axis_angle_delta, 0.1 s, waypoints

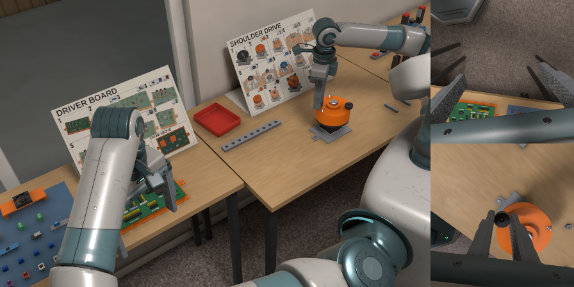R 494 -434 156, 1 0 -100, 28 -96 0, 26. L 446 364 358, 0 0 -100, 0 100 0, 128. Base. Camera -40 654 1046, 51 -54 -66, -77 -63 -8

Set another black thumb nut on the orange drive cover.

right position: -0.9 -1.3 -0.3; rotation: -0.03 0.06 1.00 7.5; gripper: 0.0
left position: 0.0 0.0 0.0
